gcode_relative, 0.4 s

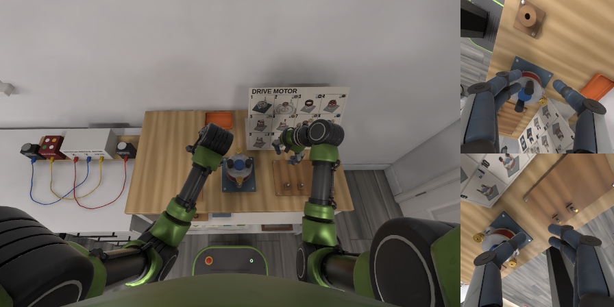R 483 -209 1058, 3 0 -100, -57 -82 -2, 35, tips 0 -27 146, 12 26 147, -12 26 147. L 479 65 1062, 0 0 -100, 93 37 0, 50, tips 0 34 146, 12 -33 147, -12 -33 147. Base. Head 0 62. Camera 98 -1 1803, 47 0 -88, 0 -100 0

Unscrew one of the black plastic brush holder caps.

T1 G91 G1 X-8.2 Y-25.0 Z-2.8 A-0.1 B1.0 C-6.1 S35.5
T2 G91 G1 X-0.3 Y-44.4 Z-9.0 A0.0 B0.3 C-3.5 S50.2
